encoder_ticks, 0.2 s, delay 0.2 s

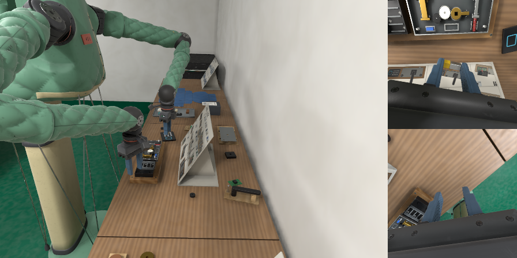R joints 40 79 -82 138 -129 71 -82, 396 -359 184, 0 0 -100, -54 -84 0, 40. L joints 77 33 -118 125 -121 69 86, 483 45 154, 0 0 -100, 26 97 0, 33. Torso joints 932. Base. Camera 603 -1183 745, 2 91 -42, 100 0 3
2507,2946,1117,3622,586,2859,1119,40,2928,2418,707,3467,677,2834,3024,33,932,0,0,2048

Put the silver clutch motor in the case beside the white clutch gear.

2506,2945,1117,3620,585,2858,1119,40,2818,2410,697,3443,565,2839,3228,0,933,0,0,2048
